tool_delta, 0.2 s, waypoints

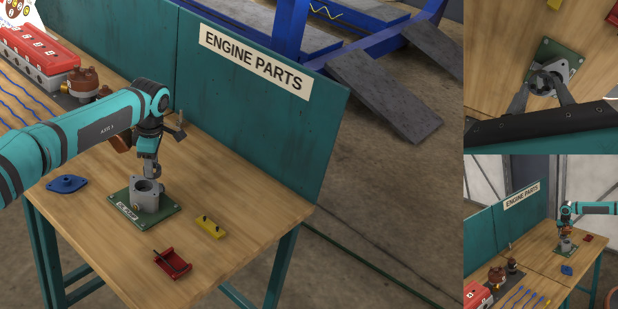R -128 805 990, 4 100 6, -7 6 -100, 50. Camera 930, 7 60 80, 99 -11 0

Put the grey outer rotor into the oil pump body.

R483524509492496496490
